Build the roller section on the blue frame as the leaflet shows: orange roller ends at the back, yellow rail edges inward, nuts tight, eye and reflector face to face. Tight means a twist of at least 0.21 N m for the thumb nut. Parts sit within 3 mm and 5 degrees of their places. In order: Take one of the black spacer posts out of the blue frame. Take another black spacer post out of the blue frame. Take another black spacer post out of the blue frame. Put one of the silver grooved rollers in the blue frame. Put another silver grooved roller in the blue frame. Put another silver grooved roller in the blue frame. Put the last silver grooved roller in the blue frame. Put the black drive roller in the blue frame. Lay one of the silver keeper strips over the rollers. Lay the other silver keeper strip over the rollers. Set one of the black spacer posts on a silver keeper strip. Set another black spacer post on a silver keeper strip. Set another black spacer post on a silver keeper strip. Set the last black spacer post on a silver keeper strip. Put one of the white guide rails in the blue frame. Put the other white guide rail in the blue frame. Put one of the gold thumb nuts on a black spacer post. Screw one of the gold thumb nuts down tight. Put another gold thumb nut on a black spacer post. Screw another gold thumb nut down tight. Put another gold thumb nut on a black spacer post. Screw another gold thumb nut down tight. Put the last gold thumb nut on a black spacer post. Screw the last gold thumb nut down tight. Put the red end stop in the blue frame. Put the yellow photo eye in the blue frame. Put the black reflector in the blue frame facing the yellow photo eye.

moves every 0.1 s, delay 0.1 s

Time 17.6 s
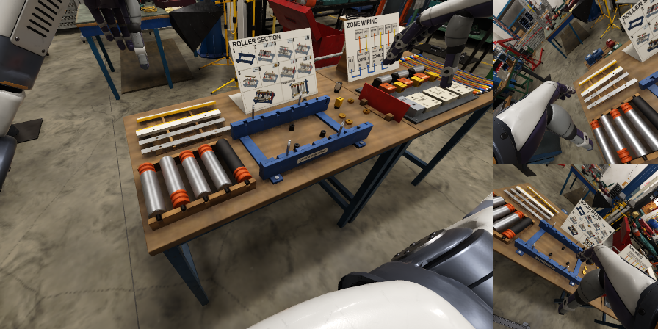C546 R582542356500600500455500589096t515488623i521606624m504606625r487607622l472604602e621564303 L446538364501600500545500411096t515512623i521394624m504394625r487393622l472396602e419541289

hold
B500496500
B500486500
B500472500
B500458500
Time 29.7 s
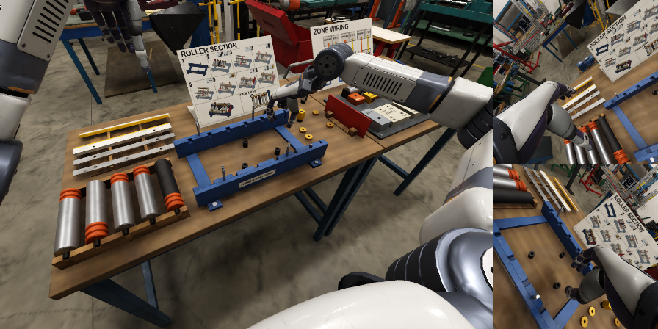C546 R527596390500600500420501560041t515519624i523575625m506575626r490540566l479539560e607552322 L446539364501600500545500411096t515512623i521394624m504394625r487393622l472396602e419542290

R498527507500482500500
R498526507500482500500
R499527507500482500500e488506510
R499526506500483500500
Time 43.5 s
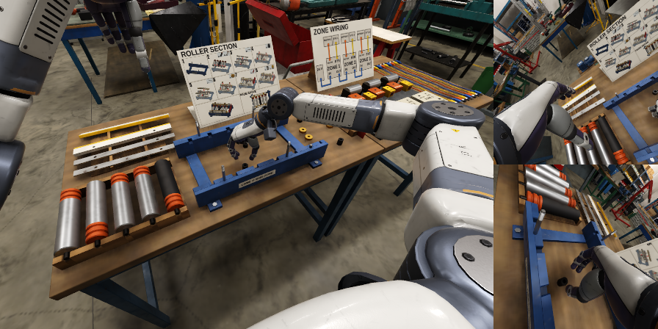C547 R497621375501600500403501523034t515522625i523571625m506571626r490541566l479539560e592563333 L446539364501600500545500411096t515512623i521394624m504394625r487393622l472396602e420543290

hold
hold
hold
R501507500
R502513501
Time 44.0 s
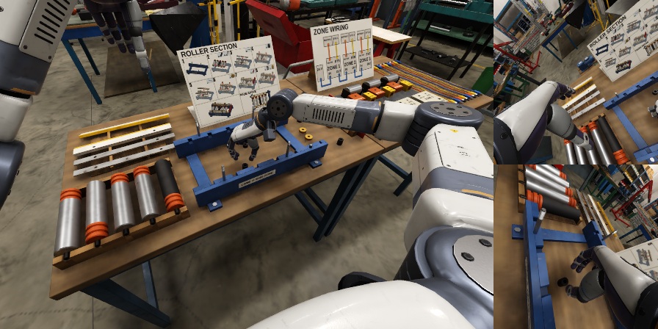C546 R497621375500600500403500523034t515522625i523571625m506571626r490541566l479539560e592563333 L446539364501600500545500411096t515512623i521394624m504394625r487393622l472396602e420543290

R501517501
R500517501e498503501
R499517500
R499515500
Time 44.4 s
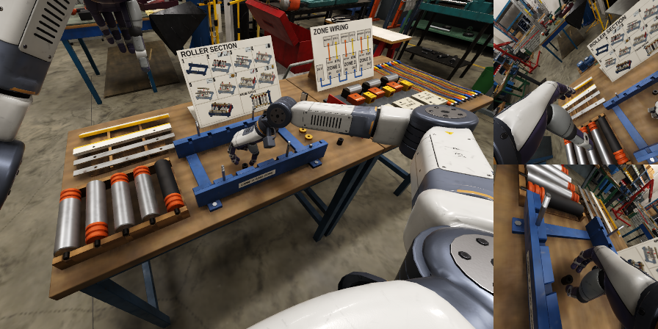C546 R498627376501600500403501523034t515522625i523571625m506571626r490541566l479539560e591565333 L446539364501600500545500411096t515512623i521394624m504394625r487393622l472396602e420543290

R499509500
R500504500
hold
hold
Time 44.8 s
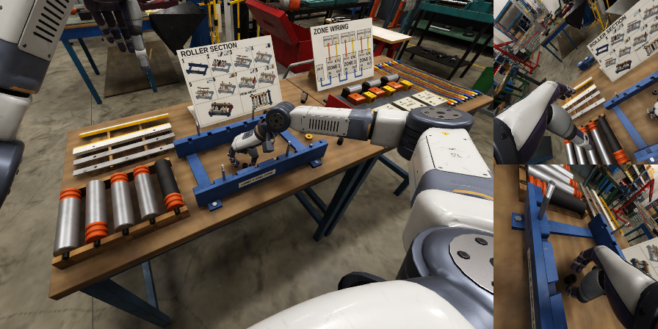C546 R497630376501600500403500523034t515522625i523571625m506571626r490541566l479539560e591566333 L446539364501600500545500411096t515512623i521394624m504394625r487393622l472396602e420543290

hold
Rt500506500i500496500m500494500
hold
Rt500506500i500496500m500494500
Rt500505500i500496500m500494500
Rt500505500i500496500m500494500
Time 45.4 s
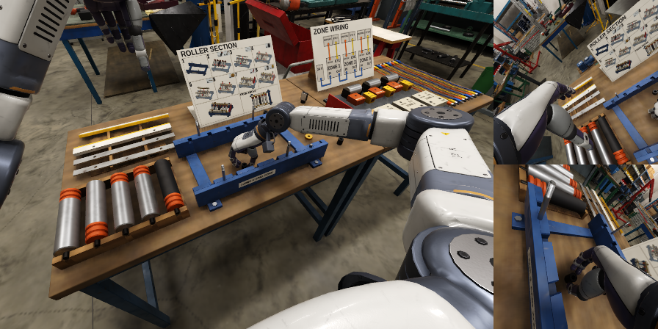C546 R497630376501600500403500523024t515528625i523567625m506566626r490541566l479539560e591566333 L446539364501600500545500411096t515512623i521394624m504394625r487393622l472396602e420543290

Rt500505500i500496500m500494500
Rt500505500i500496500m500494500
Rt500501499i500495500m500494499
Rt500504499i500499500m500498499
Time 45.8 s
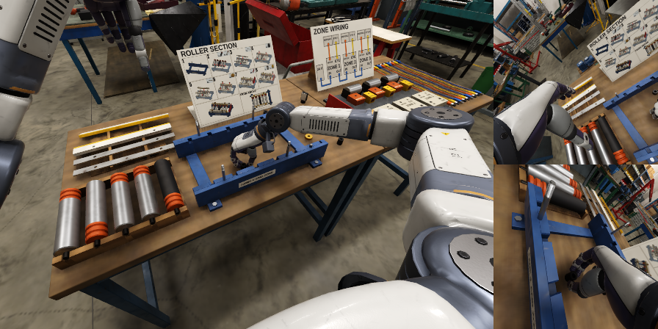C546 R497630376501600500403500523015t515532625i524564625m506560626r490541566l479539560e591566333 L446539364501600500545500411096t515512623i521394624m504394625r487393622l472396602e420543290

Rt501509497i500498499m500498498r500500499l500500499
Rt501514496i499497499m500497498r500500497l501500497
Ri499495498m499495497
Ri499494498r500500497
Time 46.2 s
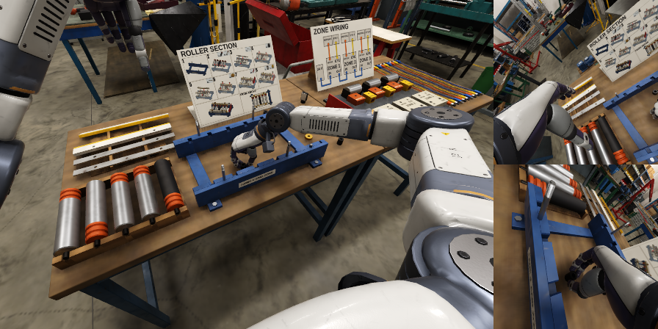C546 R497630376501600500403500523012t515534624i524563626m507558625r490541565l479539559e591566333 L446539364501600500545500411096t515512623i521394624m504394625r487393622l472396602e420543290

R500499500i499493498m499494498r500500497l501501497
R500494501m500495498
R500486501r500500497
R500477501m500498499r500500497l500500498
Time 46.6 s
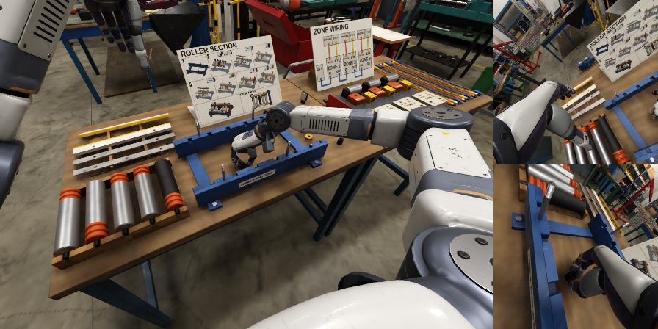C546 R497630376501600500403501523010t515535624i524563625m506556625r490540561l479540555e591565333 L446539364501600500545500411096t515512623i521394624m504394625r487393622l472396602e420543290

R499469500
R499461499m500498499r500501497l500500498
R499456499
R499452499e502482500
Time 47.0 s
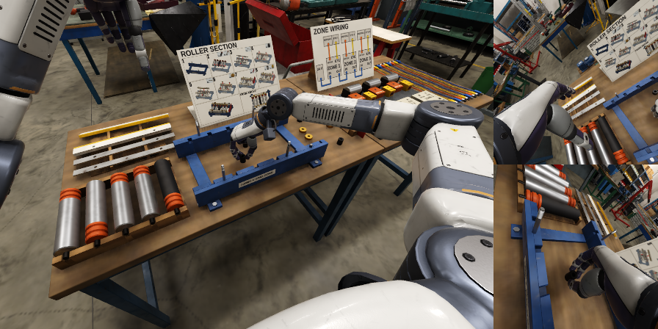C546 R497618376500600500403500523010t515535624i524563626m506556625r490541558l479540553e592562333 L446539364501600500545500411096t515512623i521394624m504394625r487393622l472396602e420543290

R501450501i499492497r500501499l500501499
R510453505500503500500
R522461510499506500500
R534476516499509500500r499501499l500501499
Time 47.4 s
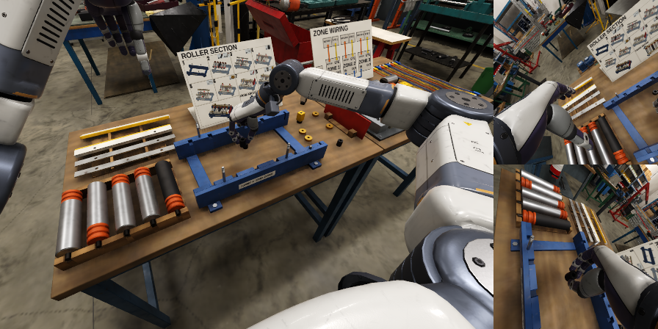C546 R498601376500600500403500524010t515535624i524563625m506556625r490542557l479541551e593557333 L446540364501600500545500411096t515512623i521394624m504394625r487393622l472396602e419544290

R542490520500511500500
R546498523500512500500
R547499525500512500500
R547500525500512500500
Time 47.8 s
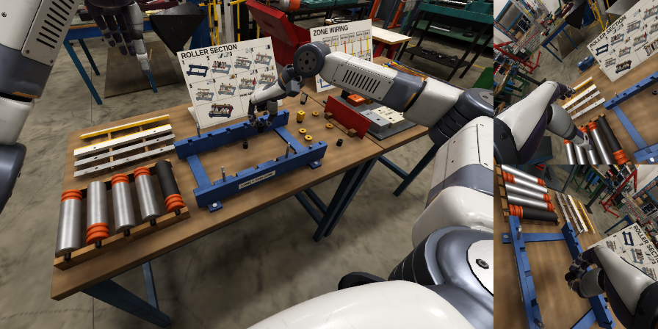C546 R513594384500600500407500538010t515535624i524563625m506556625r490543556l478542551e601555327 L446540364501600500545500411096t515512623i521394624m504394625r487393622l472396602e419544290

R548501524500513500500
R548501525500513500500
R548501525500513500500
R548503522500514499500
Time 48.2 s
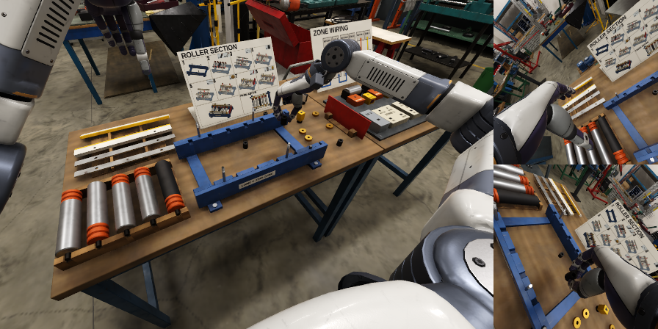C546 R530594392500600500414500551010t514535624i524563625m506556625r490543556l478542551e607555321 L446540364501600500545500411096t515512623i521394624m504394625r487393622l472396602e419544290

R550504518500515499500
R552507513500515499500
R552510508501516500500
R552511507501516500500
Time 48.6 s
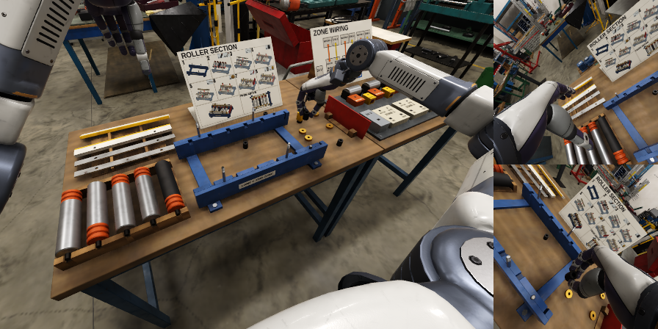C547 R552596401500600499427501569010t514535624i524563625m506556625r490543556l478542551e612555316 L446540364501600500545500411096t515512623i521394624m504394625r487393622l472396602e419544290

R551511506500516500500
R548513507500516500500
R544518507500515500500e508503488
R534530506500512499500t503510497i498492498m501499500
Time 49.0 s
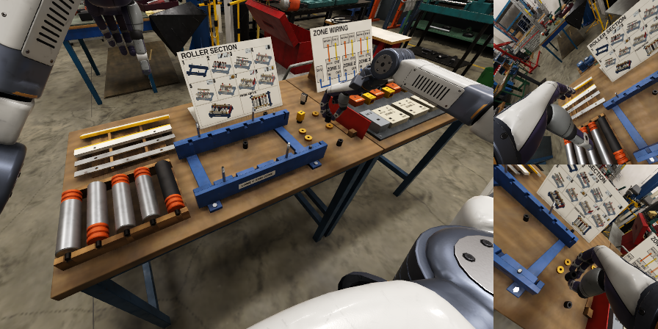C546 R570600403500600500442500582010t514535624i524563625m506556625r490543556l478542551e618554309 L446540364501600500545500411096t515512623i521394624m504394625r487393622l472396602e419544290

R524541504500508499500
R512545502
R504543500
R499537500
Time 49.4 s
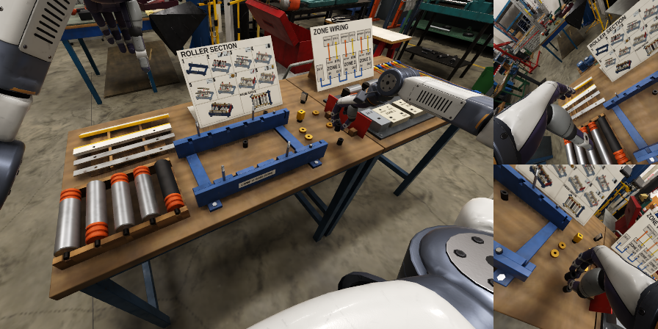C547 R583614405500600499455501589010t516535624i524563625m507557625r490543556l478542551e619555307 L446539364501600500545500411096t515512623i521394624m504394625r487393622l472396602e419543290

R499530500
R500521500
R500513499
R501506499
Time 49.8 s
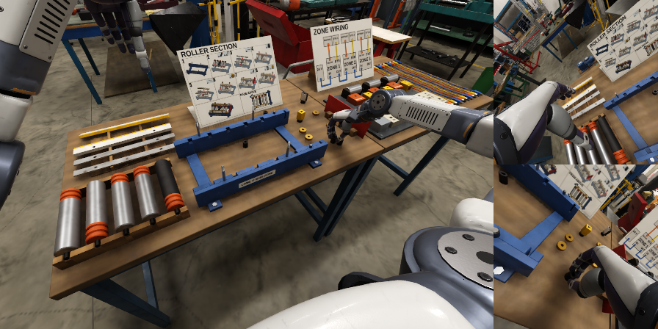C547 R583626405500600499455501589010t516535624i524563625m507557625r490543556l478542551e618557309 L446539364501600500545500411096t515512623i521394624m504394625r487393622l472396602e420543290

hold
hold
hold
R500503500t500510497i498491497
R500507500
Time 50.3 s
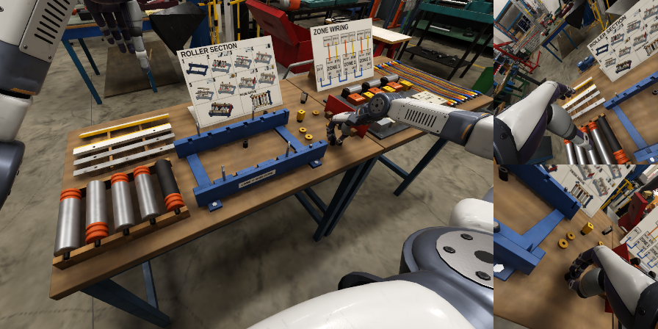C546 R583628405500600500455500589010t516535624i524563625m507557625r490543556l478542551e618557309 L446539364501600500545500411096t515512623i521394624m504394625r487393622l472396602e420543290

R500510500
R500509501
hold
hold
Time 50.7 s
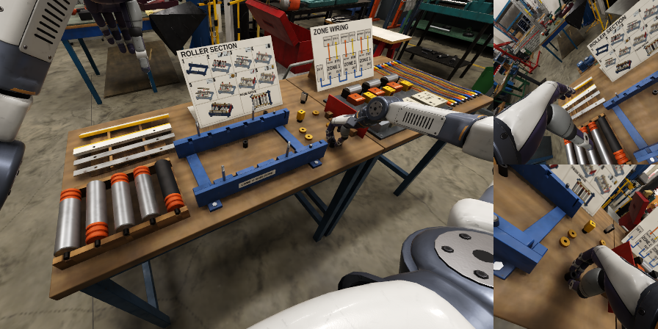C546 R583631405500600500455500589010t515535624i524563625m507557625r490543556l478542551e617558310 L446539364501600500545500411096t515512623i521394624m504394625r487393622l472396602e420543290

hold
hold
Rt501507498i499493498
Rt500502500i500498500m500499500
Rt500499500i500501500m500501500
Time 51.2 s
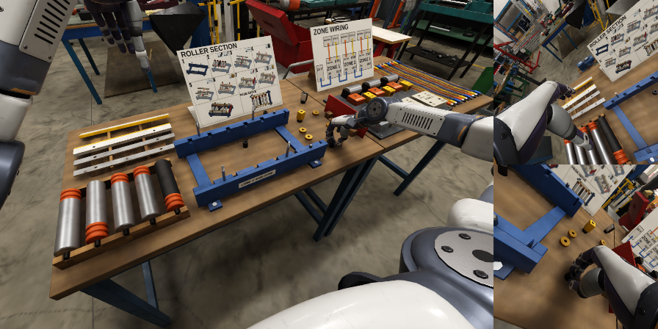C546 R583631405500600500455500589010t515535624i524563625m507557625r490543556l478542551e617558310 L446539364501600500545500411096t515512623i521394624m504394625r487393622l472396602e420543290

R500501500t500497500i500503500m500504500
Rt500496500i500505500m500506500
Rt500489500i500512500m500517500r500500503l500499504
Ri500508500m500513500r500499504l500499503
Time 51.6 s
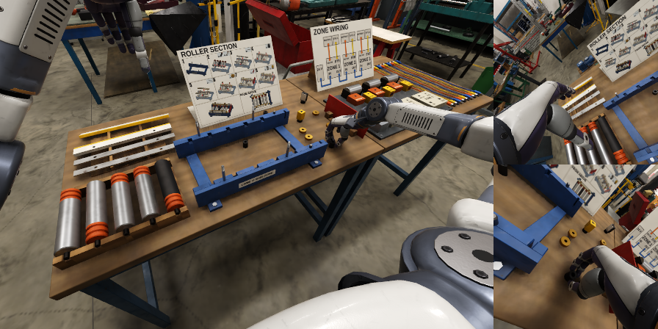C546 R583631405500600500455500589016t515532624i524566625m507560625r490543556l478542551e617558310 L446539364501600500545500411096t515512623i521394624m504394625r487393622l472396602e420543290

Rt500493500i499502500m500508500r500498507l501498506
Rr500499504l500500503
Rr500500504l500500503
Ri500499500r500500502l500500502
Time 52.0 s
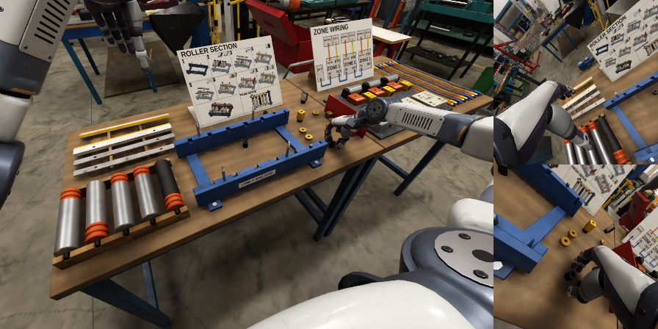C546 R583631405500600500455500589035t515522624i524572625m507572625r490541562l478540556e617558310 L446539364501600500545500411096t515512623i521394624m504394625r487393622l472396602e420543290

Rr500500502
Rr500500502
Rr500500502l500500501
hold
Rr500499501
R500496500l501499501
R500489500
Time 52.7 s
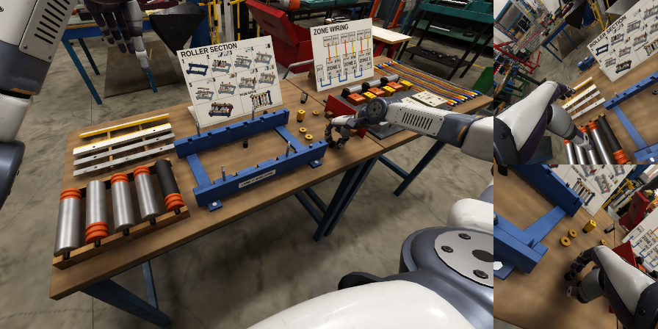C546 R583631405500600500455500589034t515522624i523571625m507572625r490541566l478540559e617558310 L446539364501600500545500411096t515512623i521394624m504394625r487393622l472396602e420543290

R500480500
R500473500
R501464501
R502457501
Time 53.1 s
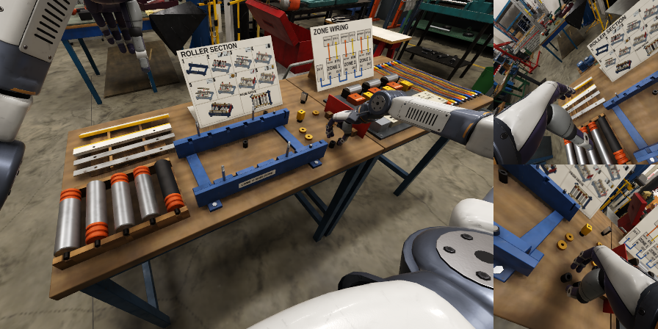C547 R583624405500600500455500589034t515522624i523571625m507572625r490540566l479539560e618557308 L446539364501600500545500411096t515512623i521394624m504394625r487393622l472396602e420543290

R500450502500501500500
R497447502500502500500
R486452501500506500500
R471463500500511500500
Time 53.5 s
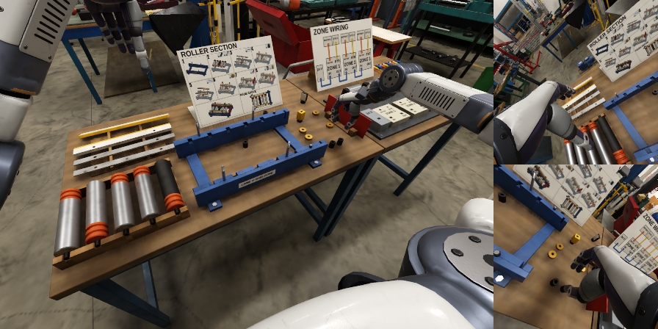C546 R583606406500600500456500590034t515522624i523571625m507572625r490540566l479539560e619554307 L446539364501600500545500411096t515512623i521394624m504394625r487393622l472396602e419543290

R459477500500516500500
R454490500500519500500
R452497500500520500500
R451498500500520500500
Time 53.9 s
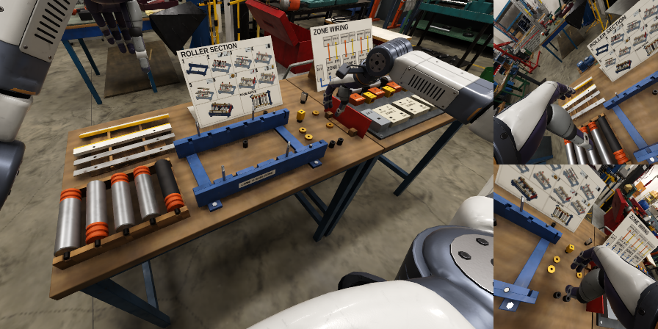C546 R569595406500600500474500597034t515522624i523571625m507572625r490540566l479539560e616555311 L446539364501600500545500411096t515512623i521394624m504394625r487393622l472396602e420543290

R452497500500520501500e476503527
R452497501500520501500
R452498501500520500500
R452499501500520500500e462504533
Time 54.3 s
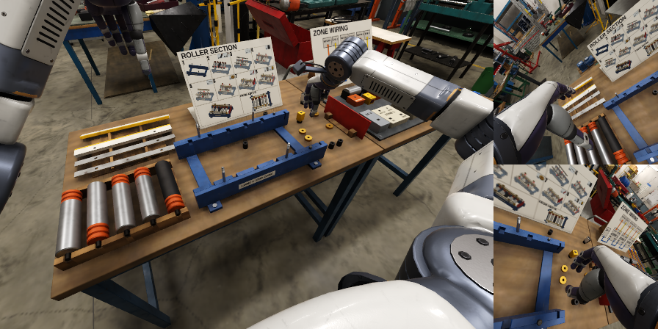C546 R550596406500600500502500600034t515522624i524571625m507572625r490540566l479539560e607558321 L446541364501600500545500411096t515512623i521394624m504394625r487393622l472396602e419544290

R453500501500520500500
R456501499500520500500
R459502497499520500500
R461503497499520500500
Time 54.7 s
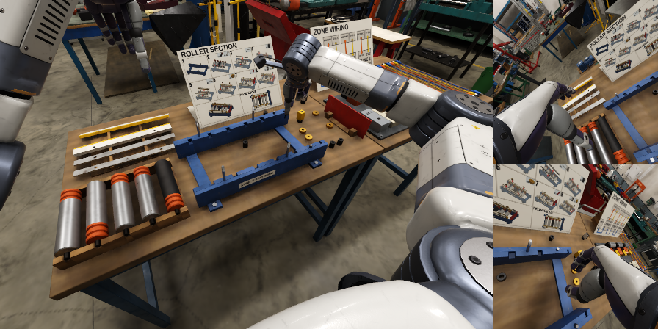C547 R534594406500600500525500597034t515522624i524571625m507572625r490540566l479539560e592559333 L446539364501600500545500411096t515512623i521394624m504394625r487393622l472396602e420543290

R462503498500519499500e455500521
R461503498500519499500
R462502497500520500500
R463502497500520500500
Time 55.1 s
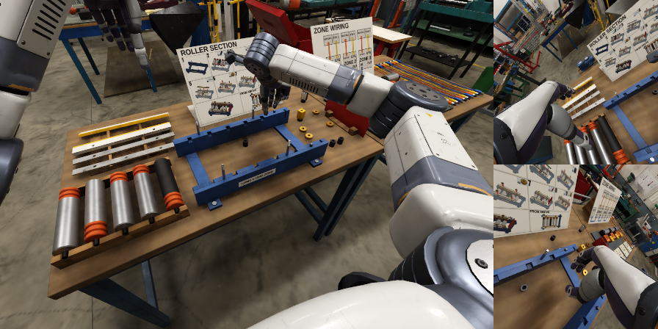C547 R517593405500600500553500585034t515522624i524571625m507572625r490540566l479539560e575557341 L446537364501600500545500411096t515512623i521394624m504394625r487393622l472396602e420541290

R465509498500519500500
R466520500500518500500
R473531502500513500500
R485539503500507500500
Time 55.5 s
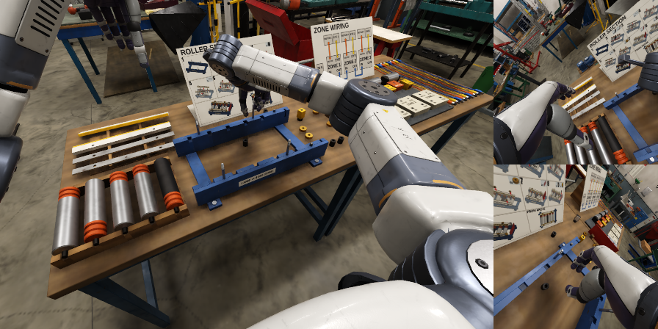C546 R502597405499600500574500567034t515522624i524571625m507572625r490540566l479539560e555559346 L446537364501600500545500411096t515512623i521394624m504394625r487393622l472396602e420541290

R495538503e490514498
R499534502
R500526501500500500500
R499521500
